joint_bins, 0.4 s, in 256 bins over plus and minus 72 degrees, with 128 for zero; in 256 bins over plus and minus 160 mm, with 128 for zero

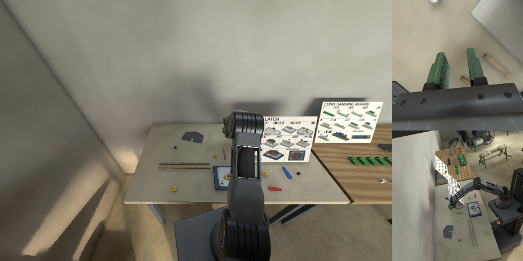R joints 23 50 83 -24 30 52, 593 -263 942, 21 -31 -93, -83 -56 0, 30. Torso joints 582. Base. Camera 20 145 1615, 71 -19 -68, -26 -97 0

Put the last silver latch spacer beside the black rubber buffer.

130 157 77 136 147 118 83 128 128 128 128
